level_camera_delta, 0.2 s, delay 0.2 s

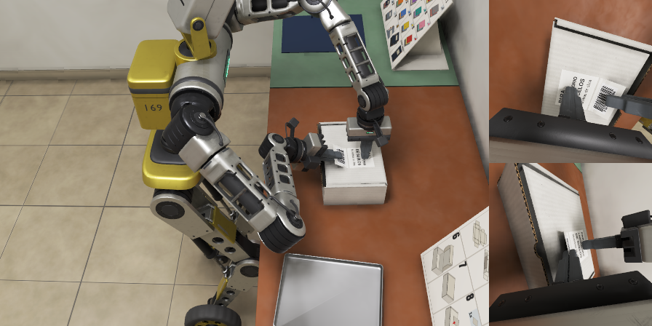R 173 1127 1033, 85 48 23, 50 -87 -2, 0. L 252 1124 1036, 0 100 1, -100 0 2, 0. Base. Camera 1221, -6 74 67, 100 7 0

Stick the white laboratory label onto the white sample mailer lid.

R500501500500500500501 L501507499500501500501 B500500500
